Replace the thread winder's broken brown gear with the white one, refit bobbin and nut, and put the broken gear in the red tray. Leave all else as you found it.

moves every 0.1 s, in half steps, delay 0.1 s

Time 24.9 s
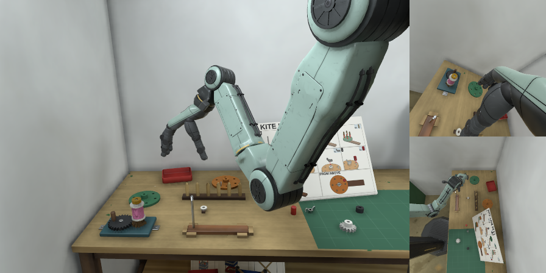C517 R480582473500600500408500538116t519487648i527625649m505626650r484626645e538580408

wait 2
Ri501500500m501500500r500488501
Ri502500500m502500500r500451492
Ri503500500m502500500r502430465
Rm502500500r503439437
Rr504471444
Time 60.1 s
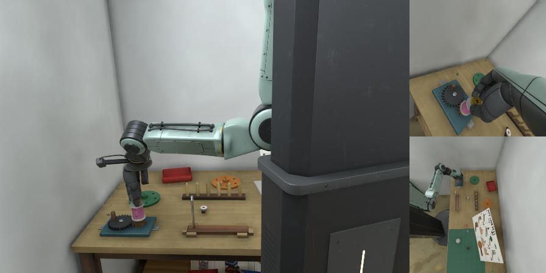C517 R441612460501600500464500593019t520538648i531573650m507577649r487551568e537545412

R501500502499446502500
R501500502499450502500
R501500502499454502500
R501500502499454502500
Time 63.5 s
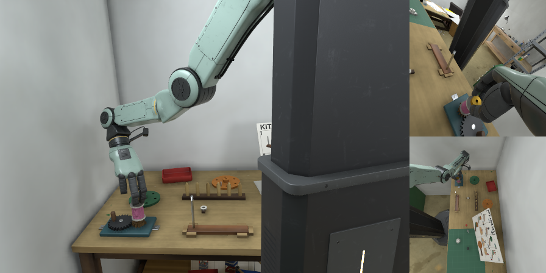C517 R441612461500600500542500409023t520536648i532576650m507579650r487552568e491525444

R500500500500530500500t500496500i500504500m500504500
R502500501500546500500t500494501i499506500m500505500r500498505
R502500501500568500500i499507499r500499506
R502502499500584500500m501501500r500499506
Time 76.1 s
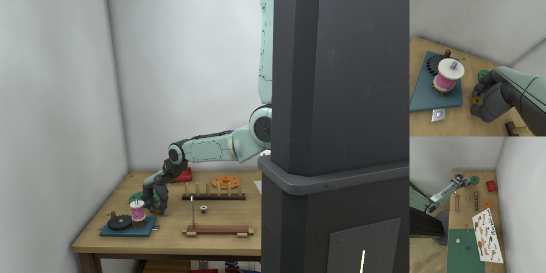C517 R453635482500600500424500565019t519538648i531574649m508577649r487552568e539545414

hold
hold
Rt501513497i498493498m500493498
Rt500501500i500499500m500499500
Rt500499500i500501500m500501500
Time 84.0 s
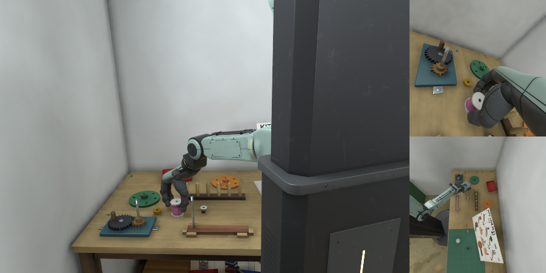C517 R470631480500600500430500571051t519521649i531590650m508591650r487550576e549545403

R500468500
R501442498
R499416498r500500501
R485410488500496500500
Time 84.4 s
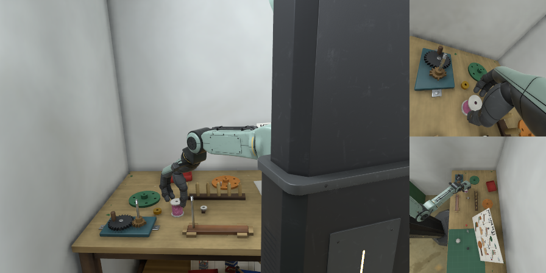C517 R469621480500600500430500571050t519522649i531590650m508591650r487548579e552544400

R458416472500488500500
R433440455500480500500
R416472444498474499500
R414494441498472499500
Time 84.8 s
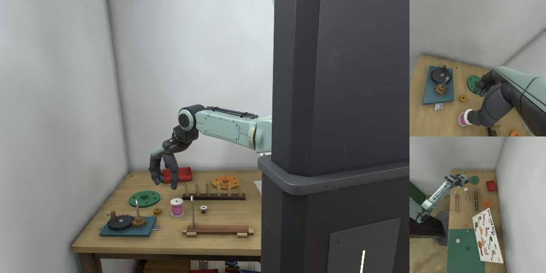C517 R461606474500600501424499566050t519522649i531590650m508591650r487548580e552544402

R425500448498476499500
R439504457498480501500
R455514467499484502500
R472516480
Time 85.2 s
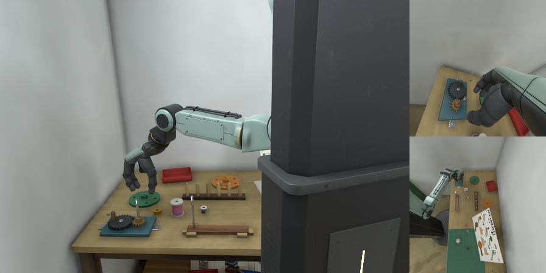C517 R445605463501600500414500551050t519522649i531590650m508591650r487548580e547545408

R488508492498496501500
hold
hold
hold
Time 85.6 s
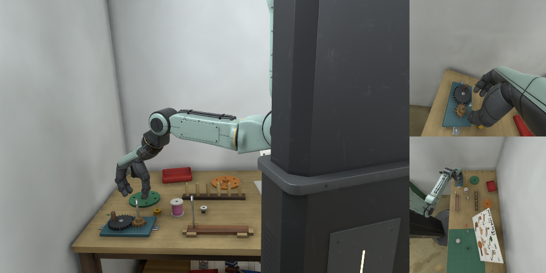C517 R441607461500600500412500547050t519522649i531590650m508591650r487548580e545545409

R500520500t500505500i500495500m501496500
R500540500t500506500i500494500m501493500
R500558500t500506500i500494500
R500566500t500505500i500494500m500495500
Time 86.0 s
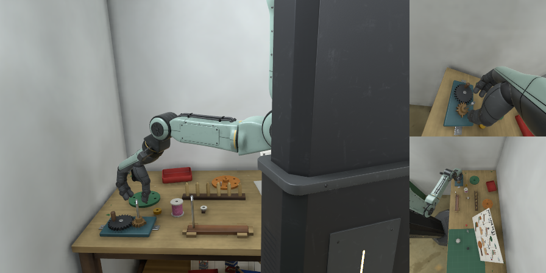C517 R441612461500600500412500547043t519525649i531586650m508588650r487548580e545545409

R502562499t500505500m500495500
R501550498t500504499i499497499m500498499r500500499
R500536500t500502500i500499500m500499500r500499500
R500526500t500501500m500499500r500500501
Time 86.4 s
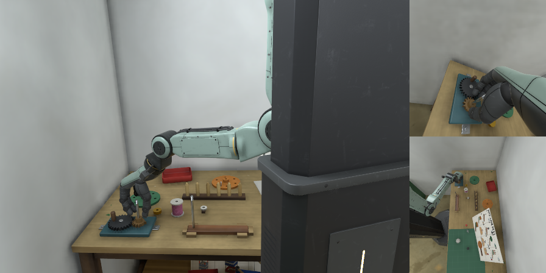C517 R441626461500600499412500547031t520531649i531580650m509581649r487548579e542545411

R500514500r500500501
hold
hold
Rt500503500i500497500m500498500
Rt500506500i500493500m500495500
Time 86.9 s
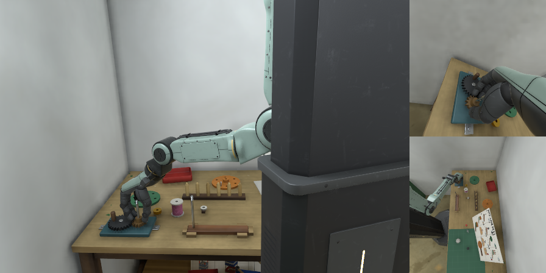C517 R441629461500600500412500547030t520532649i531580650m508580650r487548580e542545411

Rt500509500i500490500m500492500
Rt500506500i500493500m500490500
Rt500505500i500494500m500495500
Rt500502499i499497499m500499499
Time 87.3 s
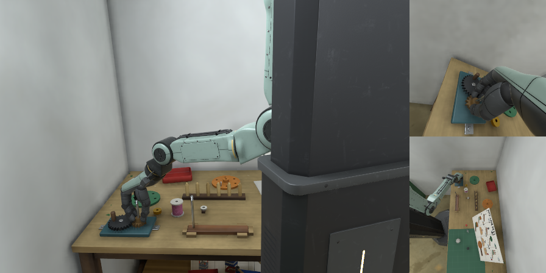C517 R441629461500600500412500547015t520539649i531572651m509573650r487548580e542545411

Rt500507498i499496499m499499499r500500498
Rt501512496i499495498m499496498r500500496
R500498500t501510497
R500486500i499494498r500500496
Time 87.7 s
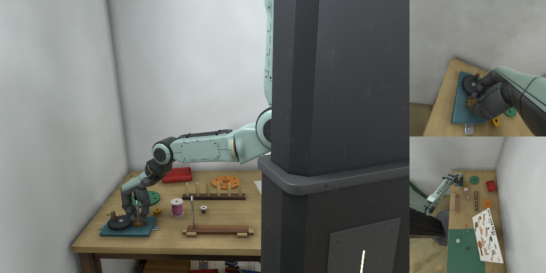C517 R441629461500600500412500547013t519540649i531570651m508572650r487548578e542545411

R500468500r500500497
R500450500t501509498r500500497
R500436500r500500497
R500430500
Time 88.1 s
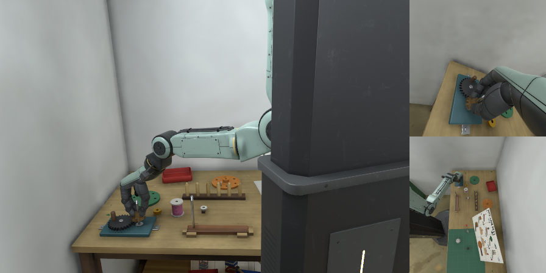C517 R441622461500600500412500547012t519540648i531570650m508572650r487548574e543545410

R500434500t501511497i498493498m500495498r500501497
R500444500t501512497m500494498r500501497
R500456500t501513496i498492497r500501497
R500476500t501511497i499493498m500495498r500501498
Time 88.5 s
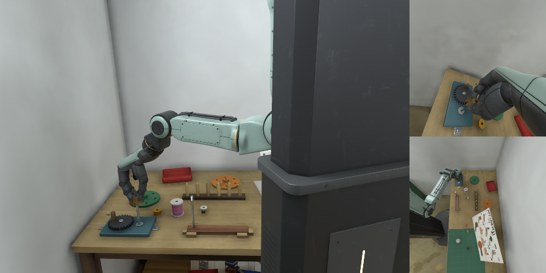C517 R441608461500600500412500547012t519541649i531570650m508572650r487549571e545545409

Rt501509497i499494498m500496498r500501498
Rr500502499
Rr500502499
R501498504500502500500
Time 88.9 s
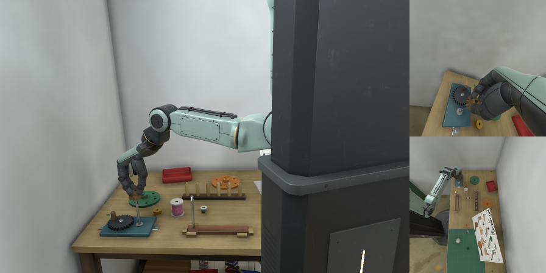C517 R441605461500600500412500547012t519540649i531570650m508572650r487551568e545545409

R507498527500506500500
R515500552500510500500
R524500581500514500500
R528500603500518500500
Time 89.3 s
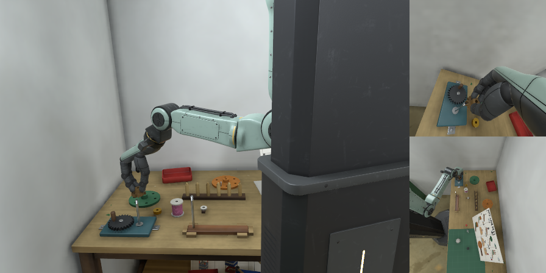C517 R443604466500600500414500551012t519540648i531570650m508572650r487552567e544545410

R532500619502522499500
R533500623502524499500t502511497i499494498
R533500623502524499500t502512497i499493498m500495498
R535500622502522499500t502513497
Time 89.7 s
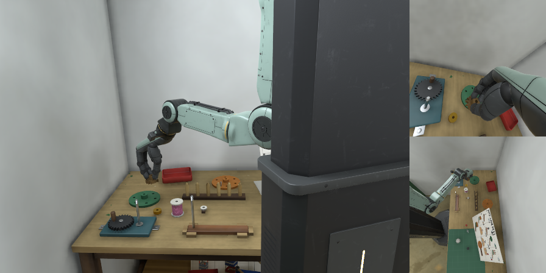C517 R450605491500600499423500564012t519540648i531570650m508572650r487552567e537545415

R535498623502522499500
R533498623502524499500
R533498623502524501500
R533500623502522499500
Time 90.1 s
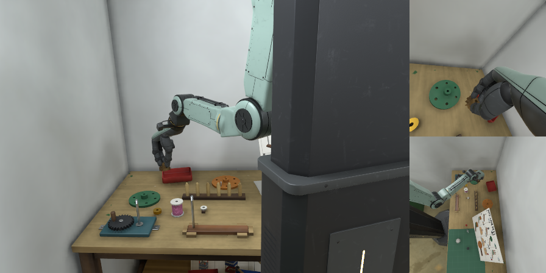C517 R458605518500600499435500576011t519541649i531570651m508572650r487552567e530543428

R532510619502522499500
R530524610502522499500
R523544585502516499500
R514558556502510501500
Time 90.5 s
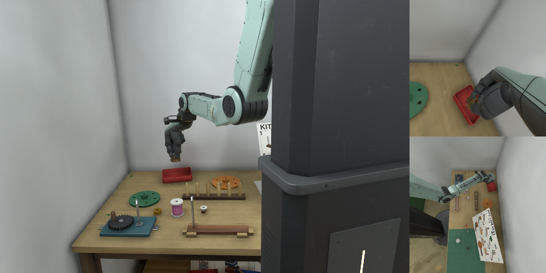C517 R465608544500600499449501586011t519541649i531570651m508572650r487552567e524537446

R509558529502506501500i498492497
R503546511
R500526500
hold
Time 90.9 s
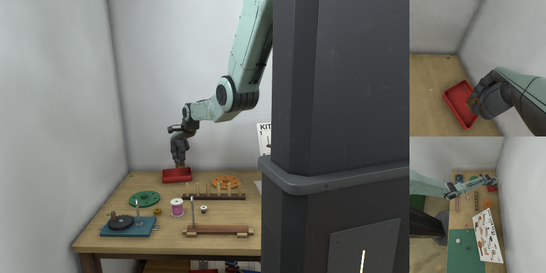C517 R468619553500600499453501588011t519541649i531570650m508572650r487552567e521533456

Rt501511497i498493498
Rt501509497i498494498m500497498
R500504500m500497499
R499518502i499494498
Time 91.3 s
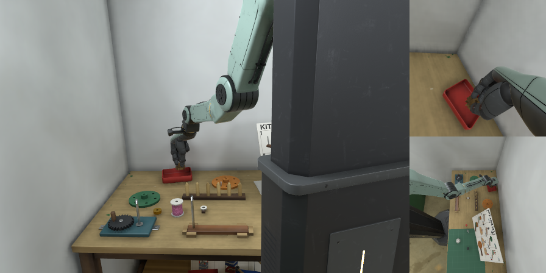C517 R468620552500600500453500588012t519540649i531570650m508572650r487552567e521533455

R498532501
R498540499
R498540499t502510497m500495498
R500532500t502511497i498493497
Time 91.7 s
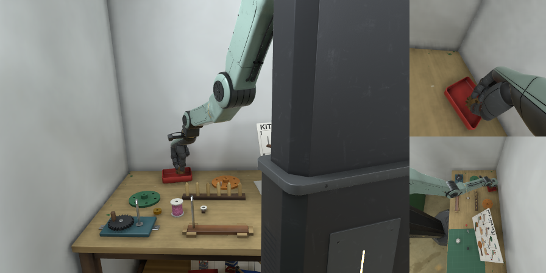C517 R467626553500600500453500588012t519540649i531570650m508572650r487552567e519530459

R500520500t502513496i498492497m500494497
R500510500t501511497i498493497m500495498
Rt501509498i499494498m500497499
hold
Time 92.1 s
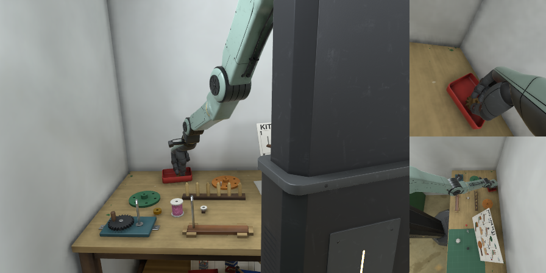C517 R467632553500600500453500588011t519540648i531570650m508571649r487552567e517527464

hold
Rt501505499i499497499m500498499
Rt500500499i499500500m500499500
Rt500499500i500501500m500501500
Ri500501500
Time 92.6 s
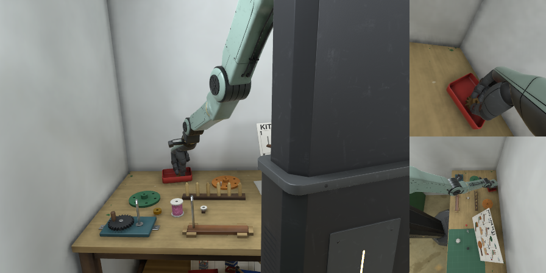C517 R467632553500600500453500588013t519539649i531570650m508572650r487552567e517527464

Rt500499500i500501500m500502500
R500496500i500501500
R500476500t500495500i500505500m500505500r500500501
R500454500t500493500i500510500m500509500r500498505
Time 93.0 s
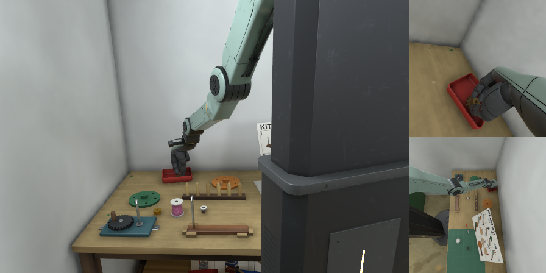C517 R467631553500600500453500588017t519538649i531572650m508574650r487552567e517527463

R503440497500498500500t500491500i500511500m500510500r500499506
R505436495t500494500m500506500r500499506
R508434494500496500500r500499506
R525446476500486500500r500498505
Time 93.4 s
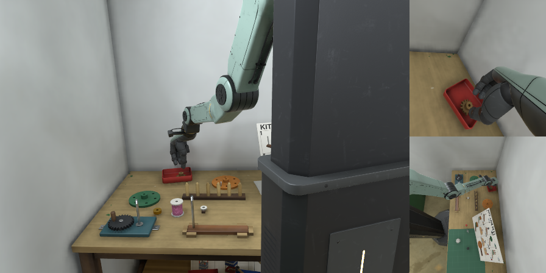C517 R468619552500600500452500588035t519529649i531583650m508584650r487551573e521533455

R549462451500474500500r500498504
R568478432498466499500r500499503
R582490421498458499500
R585498415498454499500
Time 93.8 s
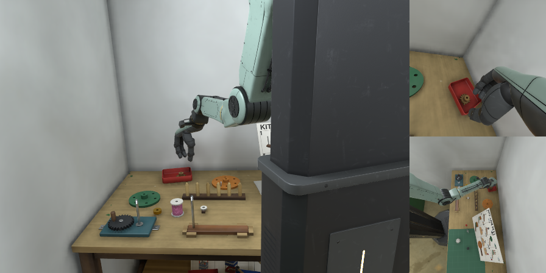C517 R477610543500600501438499578037t519528649i531584650m508584650r487548579e530540442

R585502415498454499500
R588504414498454499500
R588504414498454499500
R588502414496456499500
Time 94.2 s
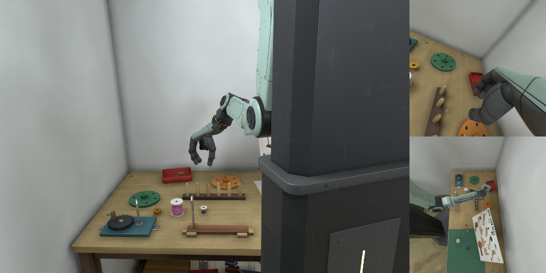C517 R496609523500600501415499552037t519528649i531584650m508584650r487548580e539544427

R590502415496458499500
R590504415496462499500
R590504419496472499500
R594504422497482497500
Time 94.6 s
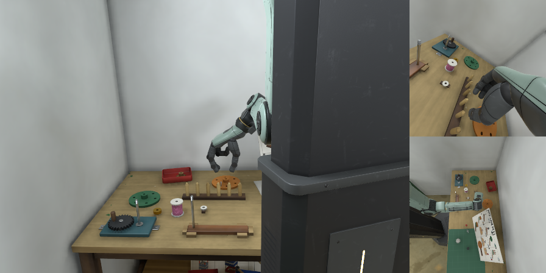C517 R515609504499600501403499523037t519528649i531584650m508584650r487548580e542545416

R596502422
R595502424497502497500
R591502433497510497500
R585504440497516497500
